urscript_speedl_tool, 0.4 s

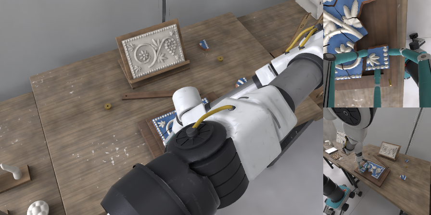R 77 947 442, 0 100 0, -18 0 -98, 50, tips 0 -30 199, 29 17 199, -26 16 199. Base. Camera 997, 0 84 55, 100 0 0

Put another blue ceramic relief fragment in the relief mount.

speedl(in_tool([0.001, -0.003, 0.008, 0.00, 0.00, 0.00]), a=5)
rq_move(181)
set_thumb([-0.003, -0.041, 0.008])
set_index([0.056, 0.034, 0.017])
set_middle([-0.054, 0.028, 0.015])
set_base([0.000, 0.000, 0.000])
